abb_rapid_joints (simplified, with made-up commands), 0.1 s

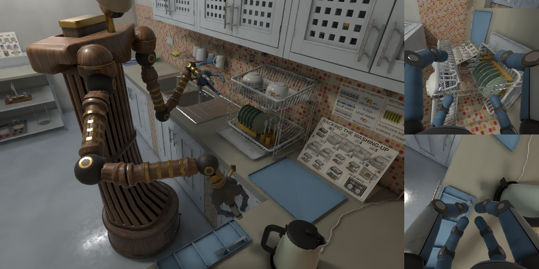R joints 72 69 -88 94 66 -67 84, 771 -479 159, 43 12 -90, 45 -89 10, 24, tips 0 -22 179, 22 0 179, 0 22 179, -22 0 179. L joints 62 5 -3 135 81 -106 10, 498 409 323, 78 -55 -32, -61 -52 -59, 130, tips 0 75 179, 74 0 179, 0 -75 179, -74 0 179. Torso joints 406. Base. Camera 799 -1179 980, -20 82 -54, 97 24 0
T_ROB_R: MoveAbsJ [72.0,69.3,-88.1,94.4,66.4,-67.2,83.7], v10, fine, tool0;
T_ROB_R: g_MoveTo 24.2;
T_ROB_R: Set_thumb [0.0,-22.0,178.6];
T_ROB_R: Set_index [22.1,-0.3,178.9];
T_ROB_R: Set_middle [0.5,21.8,178.8];
T_ROB_R: Set_ring [-22.1,0.1,178.7];
T_ROB_L: MoveAbsJ [61.6,5.4,-2.9,135.1,81.1,-106.2,9.7], v10, fine, tool0;
T_ROB_L: g_MoveTo 129.6;
T_ROB_L: Set_thumb [0.0,74.5,178.8];
T_ROB_L: Set_index [74.2,0.1,179.0];
T_ROB_L: Set_middle [0.3,-74.6,178.9];
T_ROB_L: Set_ring [-74.2,0.0,178.9];
Set_torso [406.2];
Set_base [0.0,0.0,0.0];

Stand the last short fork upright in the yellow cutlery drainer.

T_ROB_R: MoveAbsJ [70.5,68.5,-86.8,88.3,70.3,-69.1,85.9], v300, fine, tool0;
T_ROB_R: g_MoveTo 24.3;
T_ROB_R: Set_thumb [0.0,-22.7,178.7];
T_ROB_R: Set_index [21.8,-0.3,178.3];
T_ROB_R: Set_middle [0.5,21.9,178.7];
T_ROB_R: Set_ring [-22.2,0.1,178.7];
T_ROB_L: MoveAbsJ [61.6,5.4,-2.9,135.1,81.1,-106.2,9.8], v10, fine, tool0;
T_ROB_L: g_MoveTo 130.1;
T_ROB_L: Set_thumb [0.0,74.8,178.8];
T_ROB_L: Set_index [74.9,0.1,179.0];
T_ROB_L: Set_middle [0.3,-75.0,178.9];
T_ROB_L: Set_ring [-74.9,0.0,178.9];
Set_base [-0.1,-0.1,0.0];
